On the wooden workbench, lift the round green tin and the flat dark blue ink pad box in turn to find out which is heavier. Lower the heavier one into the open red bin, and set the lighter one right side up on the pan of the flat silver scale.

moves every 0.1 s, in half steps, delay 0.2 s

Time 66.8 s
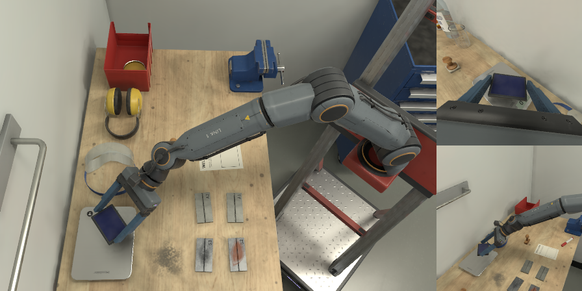C560 R443776338440564452438500578099e579681389

R492514482
R497504495
hold
hold
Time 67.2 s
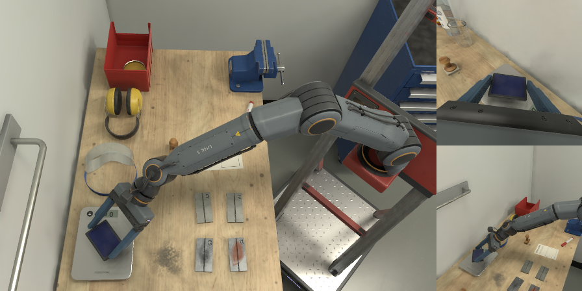C560 R441780333441564451436500577099e576686386

R494516499
R489530495
R489534495
R490526498
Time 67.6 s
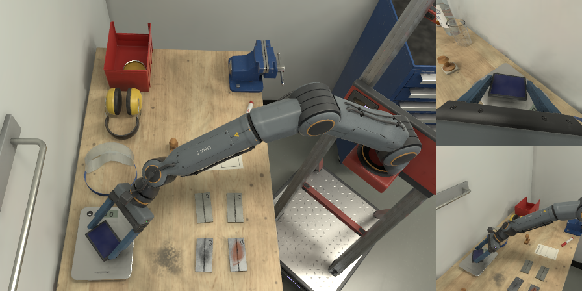C560 R440785332441565451436500577099e574689386

R494526499
R498524500500500500527
R500514500
R500504500
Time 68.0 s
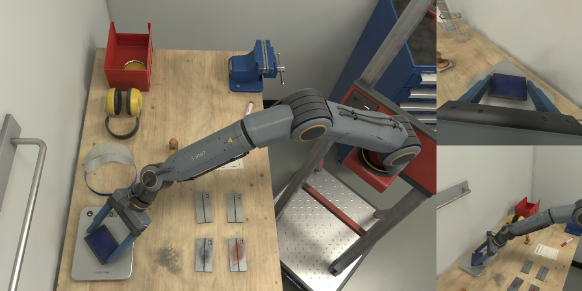C560 R439790332441565451436500577099e572692385

hold
hold
hold
hold
hold
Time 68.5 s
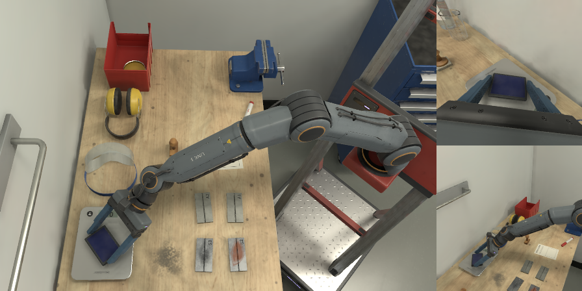C560 R439790332441564451436500577112e571693385

hold
hold
hold
hold
